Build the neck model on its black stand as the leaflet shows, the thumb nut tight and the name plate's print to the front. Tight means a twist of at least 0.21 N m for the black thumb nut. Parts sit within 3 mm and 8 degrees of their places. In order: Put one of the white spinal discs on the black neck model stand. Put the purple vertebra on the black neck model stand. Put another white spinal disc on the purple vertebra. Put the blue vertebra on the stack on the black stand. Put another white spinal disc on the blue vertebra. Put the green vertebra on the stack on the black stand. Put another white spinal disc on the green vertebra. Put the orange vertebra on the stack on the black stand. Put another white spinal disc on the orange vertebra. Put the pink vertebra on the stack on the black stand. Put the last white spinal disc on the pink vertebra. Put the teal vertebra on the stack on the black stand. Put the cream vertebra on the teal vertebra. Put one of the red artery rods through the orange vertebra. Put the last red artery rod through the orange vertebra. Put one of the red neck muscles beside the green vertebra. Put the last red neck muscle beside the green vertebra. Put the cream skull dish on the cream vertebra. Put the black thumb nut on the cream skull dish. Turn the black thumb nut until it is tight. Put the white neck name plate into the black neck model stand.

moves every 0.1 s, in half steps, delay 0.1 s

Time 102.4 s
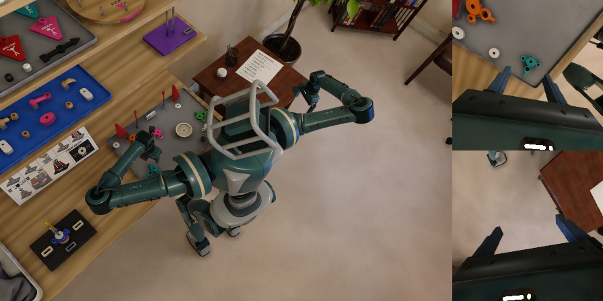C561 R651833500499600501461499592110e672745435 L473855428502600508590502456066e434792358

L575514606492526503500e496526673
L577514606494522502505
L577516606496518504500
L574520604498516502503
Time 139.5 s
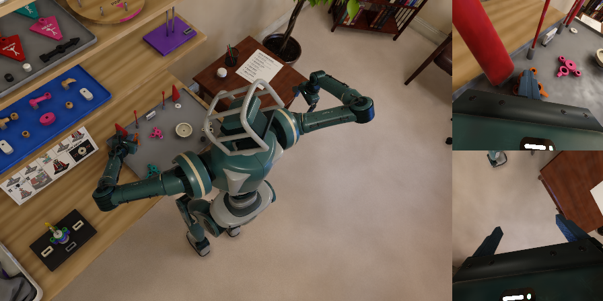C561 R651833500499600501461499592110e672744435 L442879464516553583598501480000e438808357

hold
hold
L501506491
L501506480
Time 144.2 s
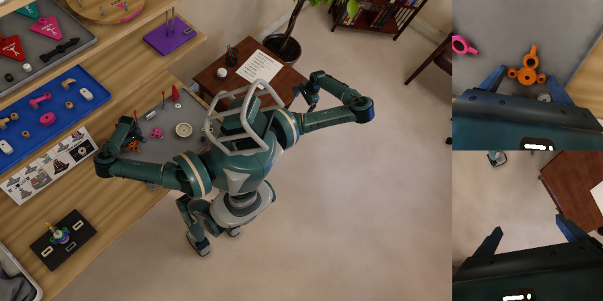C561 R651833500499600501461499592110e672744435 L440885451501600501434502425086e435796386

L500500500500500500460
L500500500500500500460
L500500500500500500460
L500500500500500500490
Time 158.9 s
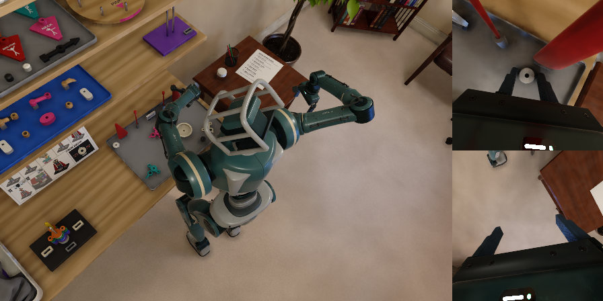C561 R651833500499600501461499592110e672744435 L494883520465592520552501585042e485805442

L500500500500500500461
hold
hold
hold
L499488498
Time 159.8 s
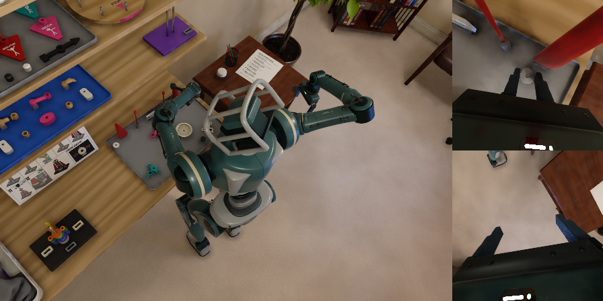C561 R651834500499600501461499592110e672744435 L492875517465591520553501585031e475797440

L445450405498502501500e396444441
L439466395498504501500e400458427
L435468390e404460414
L435470390497502499500
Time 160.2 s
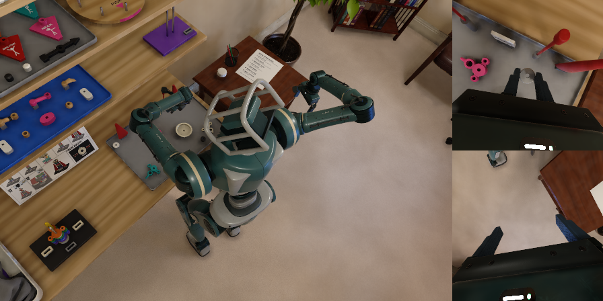C561 R651833500499600501461499592110e673744435 L481864497465591522555501584031e454787425

L436470392497502499500
L436472392498504501500
L435472390
L437470389498502501500e452472377
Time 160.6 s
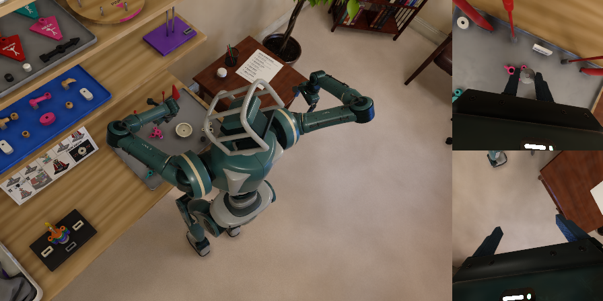C561 R651833500499600501461499592110e672744435 L469859477466591522556501583031e442782409

L437470389498502501500e460476365
L440470390497504499500e474486358
L437470389e487494347
L438470391500504500500e505506336
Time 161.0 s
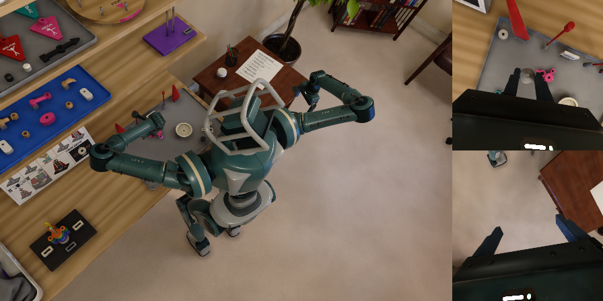C561 R651833500499600501461499592110e673744435 L455852454466591523558501581031e433778380

L436470392e522518331
L438470391498502501500e541532335
L437470389498502501500
L438470391498504501500
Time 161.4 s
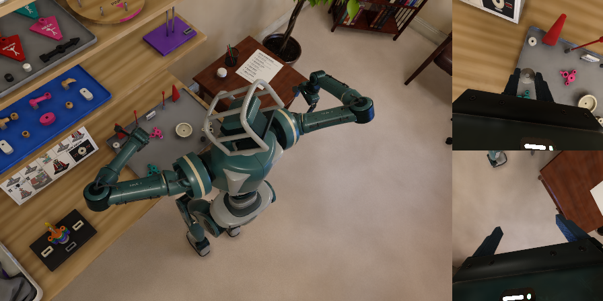C561 R651833500499600501461499592110e672744435 L441844428467591524560501580031e441784336

L438470393
L438470393498502501500
L436470392500502500500e591550419
L436470392500504500500e584546439
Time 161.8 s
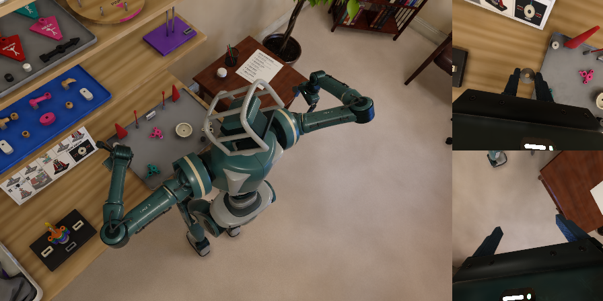C561 R651833500499600501461499592110e672744435 L427838404468592524562501578031e460795313

L438470393e572534454
L438470391498504501500e558526467
L438468391498504501500e545514477
L436472394e532508484
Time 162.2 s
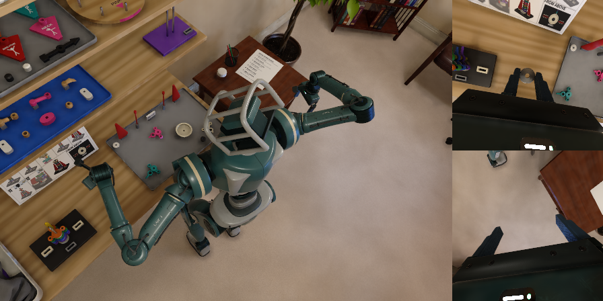C561 R651834500499600501461499592110e672744435 L414831381469591525564501577031e474801305

L435476394498502501500e520506490
L433482395e507504497
L431490396498502501500e500500500
L430498394499502503500e493496503
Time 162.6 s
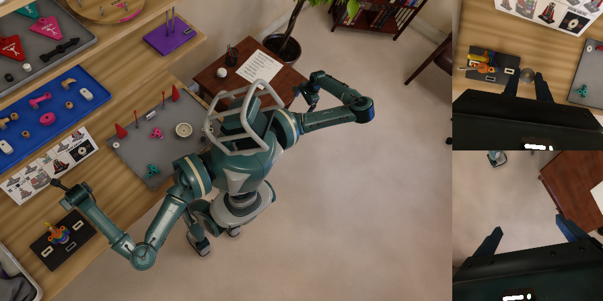C561 R651833500499600501461499592110e672744435 L402827361469592526565501576031e476802304

L429504396e483492506
L439508412e479488508
L453508437498500501500e480492510
L471506464
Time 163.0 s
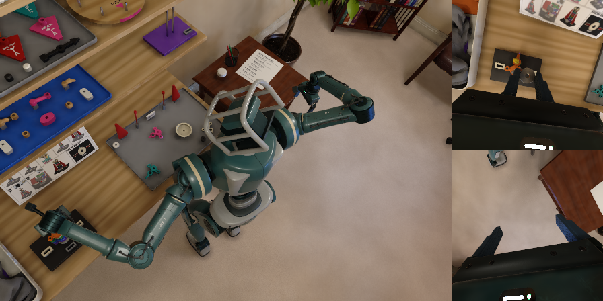C561 R651833500499600501461499592110e672744435 L387827338469591526566501575031e472800306

L486502486
L497500497
hold
hold
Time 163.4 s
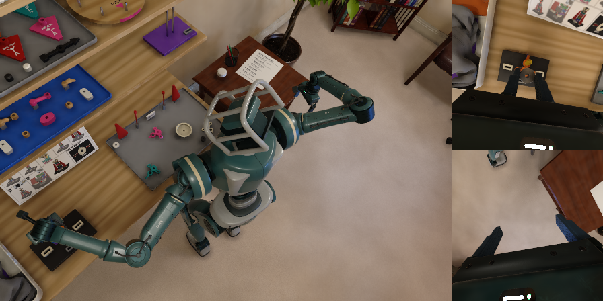C561 R651833500499600501461499592110e672744435 L384828335469591526566502575031e471800306

hold
L499502503
L498502505
L498502507
L500504504
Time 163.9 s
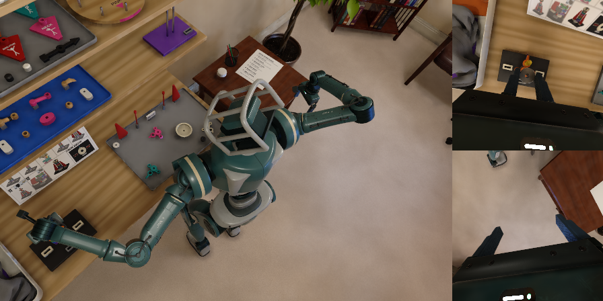C561 R651833500499600501461499592110e672744435 L384828336469591526566502575031e471800307

L501506502
L502508499
L500510500
L500510500
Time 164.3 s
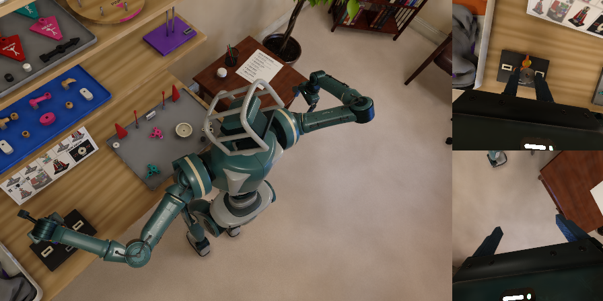C561 R651833500499600501461499592110e672744435 L384830336469591526566502575031e471800306

L500512500
L500512500
L500512500
L500512500
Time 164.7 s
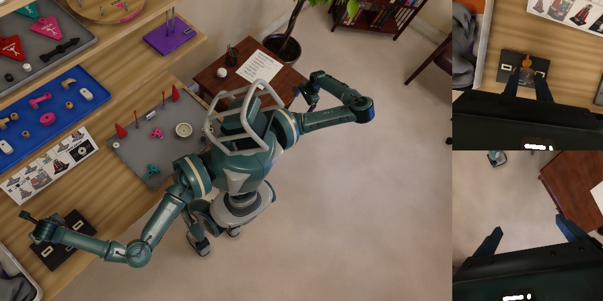C561 R651833500499600501461499592110e672744435 L384832336469591526566502575031e472800306

L500512500
L500512500
L500510500
hold
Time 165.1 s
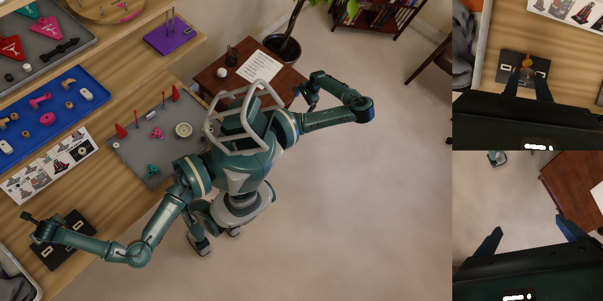C561 R651833500499600501461499592110e672744435 L384835336469591526566502575031e472801306

hold
hold
L500512500500500500508
L502526499501500502500
L499536498504500505500e515522499
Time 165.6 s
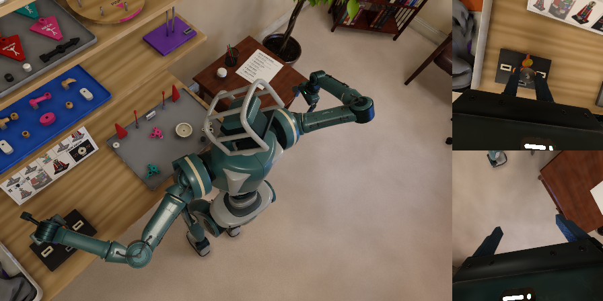C561 R651833500499600501461499592110e672744435 L384836336469591526566502575031e473801306

L499542498507500508500
L500550500510500509500
L500554500510500509500
L500544500
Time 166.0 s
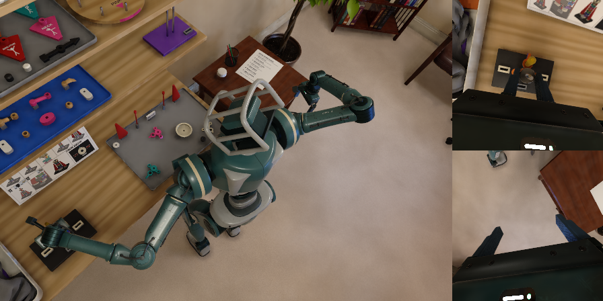C561 R651833500499600501461499592110e672744435 L384846336464588531566501575031e477807305

L500534500e508518504
L502518499
hold
hold
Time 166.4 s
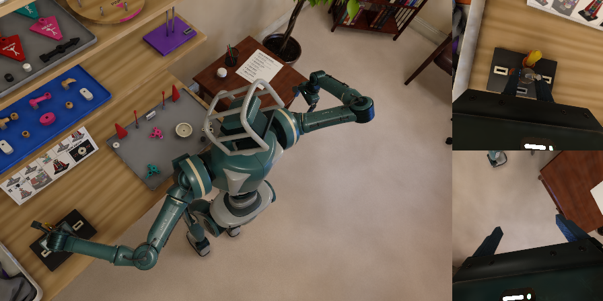C561 R651833500499600501461499592110e672744435 L384853335462587532566501575031e478810306

hold
L498500501501500502515
L498500501501500502512
L500500500500500500500
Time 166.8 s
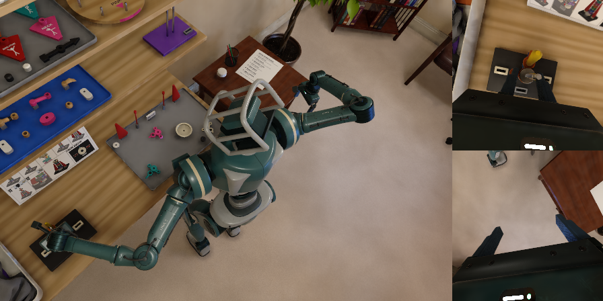C561 R651833500499600501461499592110e672744435 L384852335462587532566502575042e478810306

hold
L504498499
L517488487
L537474480
L564464499497500497500
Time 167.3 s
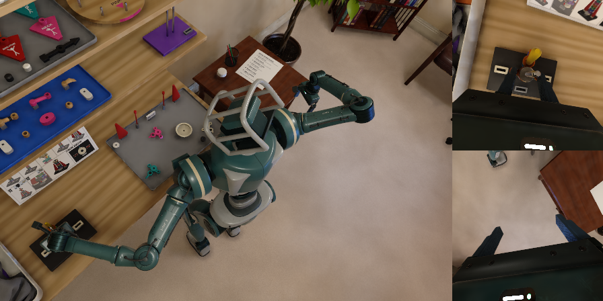C561 R651833500499600501461499592110e672744435 L385851335462587532566502575043e480810305

L585462532493500492504e554492478
L593468565491496488500e545492483
L591476588491490488500e530490489
L579486603491484488500e506484493
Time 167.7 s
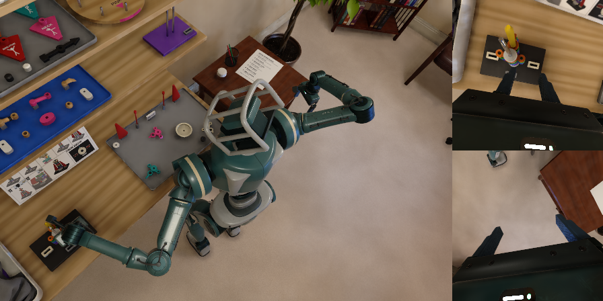C561 R651833500499600501461499592110e672744435 L404843343466590527565502576047e492807300

L569498611493476488505e477486502
L563504617493470488500e452486509
L560506620494466489504e428482519
L560504620496464489500e406478533
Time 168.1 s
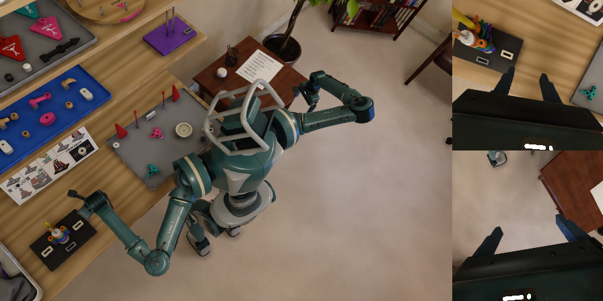C561 R651833500499600501461499592110e672744435 L418843366469594515549502587056e483804302

L559506617498462488504e392474547
L557510617498462488500e377458565
L556516620498464488505e369446590
L558520619500464487500
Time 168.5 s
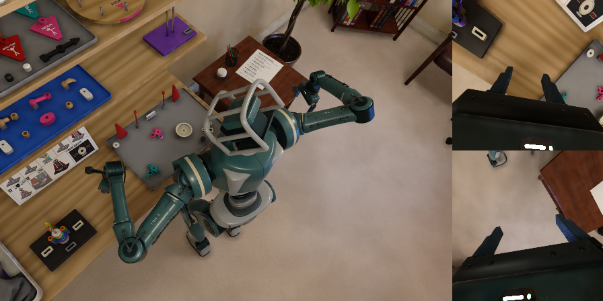C561 R651833500499600501461499592110e672744435 L430845392474596504524502597064e457795316

L557520617500464489504
L558526619500462489500
L556530620501462487504
L558534619503464486500
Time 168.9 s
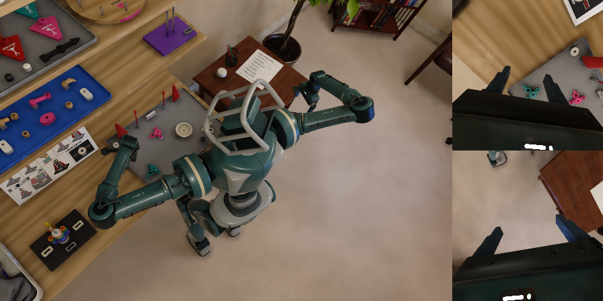C561 R651833500499600501461499592110e672744435 L442850417481598497498503600073e436779349

L558536619504466488504
L558538619504464488500
L556540620506464487504
L554542621507464489500
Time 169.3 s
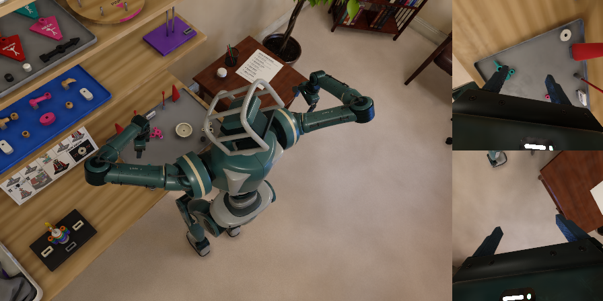C561 R651833500499600501461499592110e672744435 L453857438489599494476503597077e433776374

L554544621507466489504
L553546619507466489500e533532611
L549550608507468491500e537534597
L536550578508476493500
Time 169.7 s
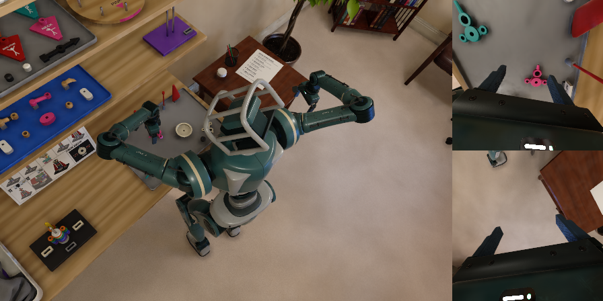C561 R651833500499600501461499592110e672744435 L464866462497600495453503588085e438782401

L519546546507486495500
L506526521
L501510508502498499504
hold
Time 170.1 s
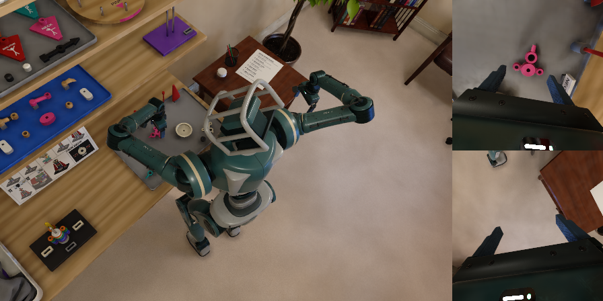C561 R651833500499600501461499592110e672744435 L470875474501600499443502582086e443788411

L498500501500500500497
hold
hold
hold
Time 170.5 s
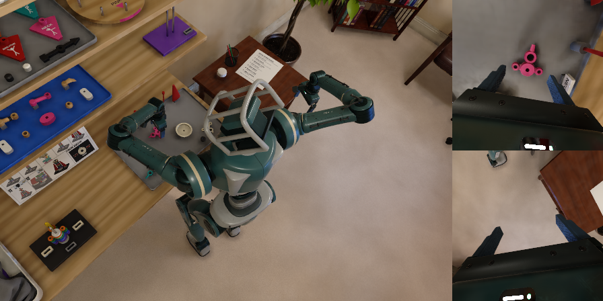C561 R651833500499600501461499592110e672744435 L469876474501600498442502582086e443788411

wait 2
L500518500
L502536499
L502542499
L500536500
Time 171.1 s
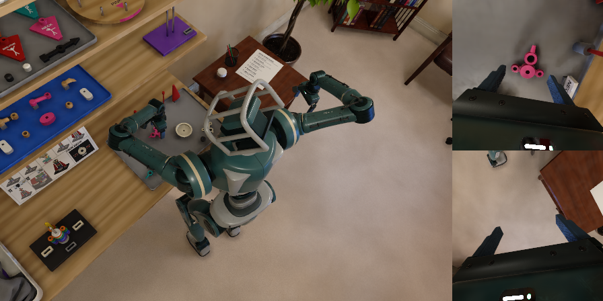C561 R651833500499600501461499592110e672744435 L469879474501600498442502582086e444791412

L500522500
hold
hold
hold
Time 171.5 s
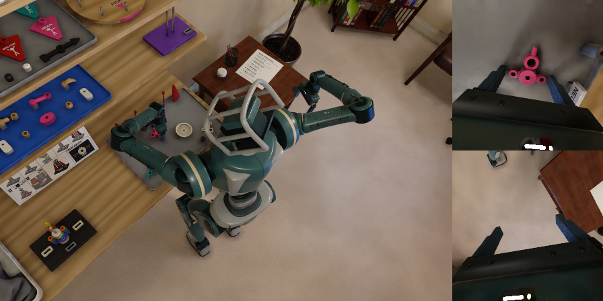C561 R651833500499600501461499592110e672744435 L470884474501600498442502582086e445793413

L500500500502498499460
L500500500502500499460
L500500500500500500460
L500500500500500500460
L500500500500500500490
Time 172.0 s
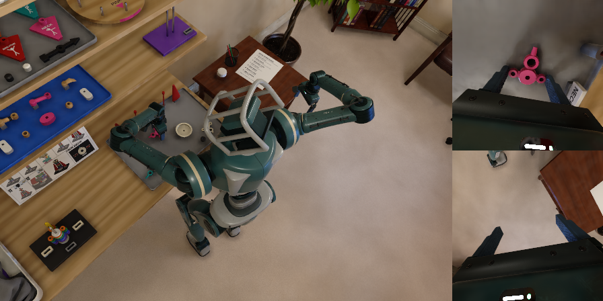C561 R651833500499600501461499592110e672744435 L470884474501600499442501582075e445793413

L500500500500500500490
L499486498500500500490
L499464496
L492440478500506500500
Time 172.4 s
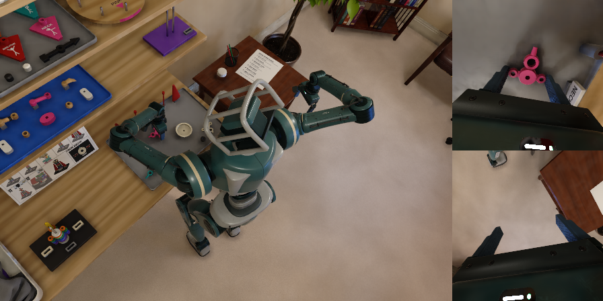C561 R651833500499600501461499592110e672744435 L469881473501600499442501582074e444792411

L480426446498516501500
L466428416500524500500
L456442395500530500500e461458391
L452456383497534499500e468468375
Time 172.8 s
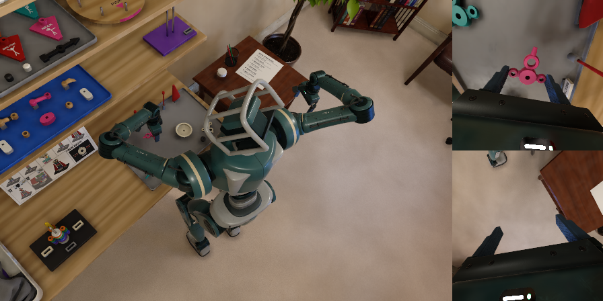C561 R651834500499600501461499592110e672744435 L464868461501600500453500588074e438784400

Re500498500 L451460382497534499500e478478367
L451460382497534499500e489484357
L450458384498534501500
L446460386498534501500
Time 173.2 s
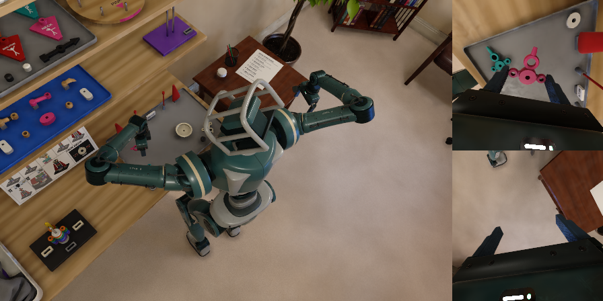C561 R651833500499600501461499592110e672744435 L453857433501600499480501598074e433779364

L443460387498536501500
L439460388498536501500
L433458391498536501500
L429458392498536501500
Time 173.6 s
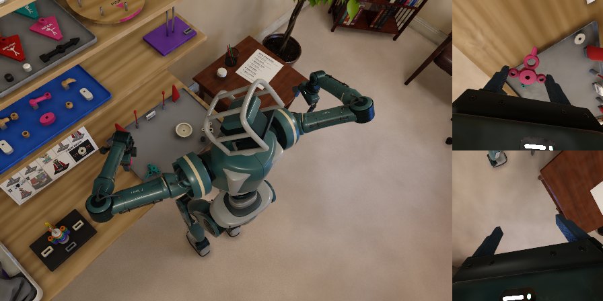C561 R651833500499600501461499592110e672744435 L440848410500600499506501600074e443785334

L424458394498536501500
L419456394498536501500e559542431
L416456397498536501500e549536449
L414458402498536501500e535526468
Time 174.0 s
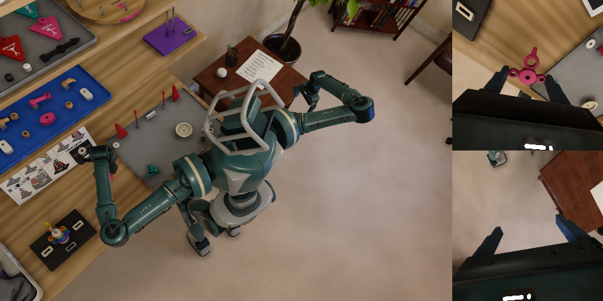C561 R651833500499600501461499592110e673744435 L424839388500600500532501595074e455793318

L413458405497534499500
L412456403498534501500
L411460401498534501500e507486491
L413468400498530501500e500474496
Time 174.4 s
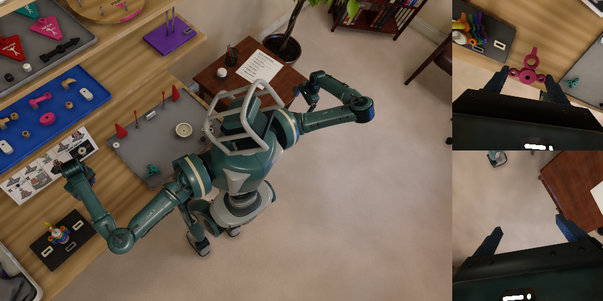C561 R651833500499600501461499592110e672744435 L407830368500600499554501584074e458794315

L411476401498524501500
L413488398498518501500
L414500396499512503500
L427506408499506503500
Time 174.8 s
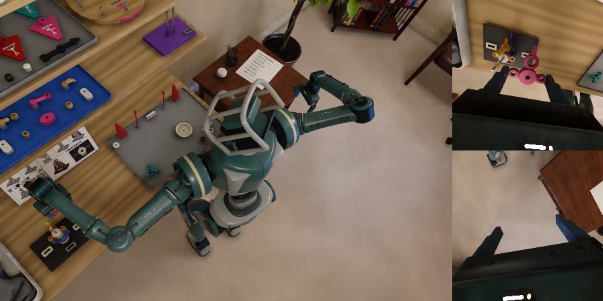C561 R651833500499600501461499592110e672744435 L389827347500600499566500575074e456789317

L444508429
L465506458
L482504481
hold
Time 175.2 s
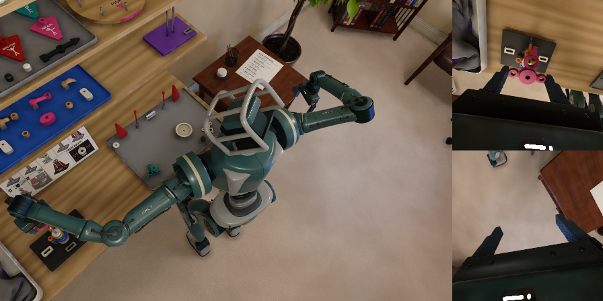C561 R651833500499600501461499592110e672744435 L381829337499600499566501575074e453788320

hold
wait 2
L502500499
L507500497500502500500
L511502496
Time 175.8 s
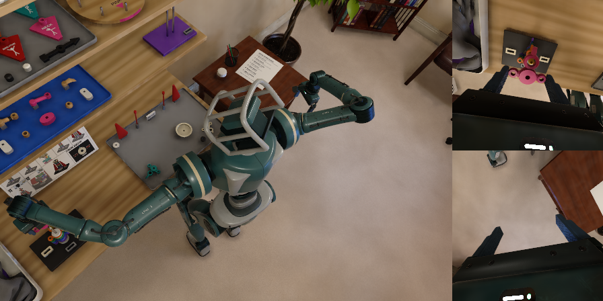C561 R651833500499600501461499592110e672744435 L381829337499600499567502575074e453788319

L511502494
L509502495
L509502496e506508493
L509504496e506508493
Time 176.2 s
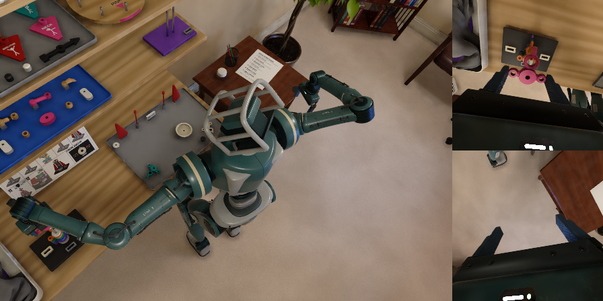C561 R651833500499600501461499592110e672744435 L383829336499600499567502574074e455788318

L506504498e503506497
L502506499
L500508500
L500510500
